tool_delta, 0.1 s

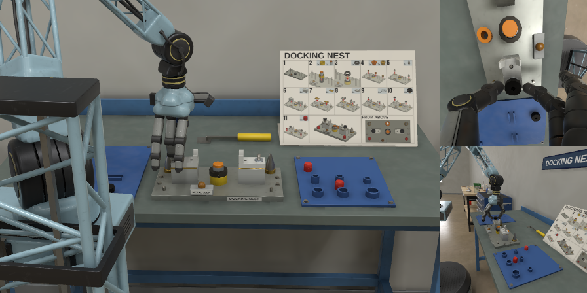R -122 647 1472, 0 100 0, -20 0 -98, 37, tips 0 -32 176, 30 94 177, 0 28 178, -30 94 176. Base. Camera 750, 0 40 92, 100 1 0

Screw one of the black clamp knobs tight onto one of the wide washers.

R500499501500500473502t500499499i500516491m500501500r500515492 B500500500
